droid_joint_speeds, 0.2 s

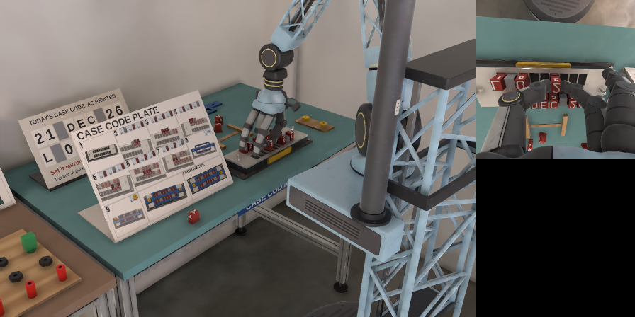R joints 39 20 39 136 -15 30 -84, 493 -7 74, -1 8 -100, -11 99 8, 13, tips 0 -19 175, 30 94 176, 0 17 178, -30 94 176. Torso joints 447. Base. Camera -608 1047 830, 67 -56 -48, -64 -77 0

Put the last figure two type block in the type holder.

[0.14, 0.05, 0.09, -0.03, 0.09, 0.04, -0.18, 1.00, 0.000, 0.000, 0.000, 0.000, 0.000, 0.000, 0.000, 0.000, 0.000, 0.000, 0.000, 0.000, 0.000, 0.000, 0.000, 0.00]
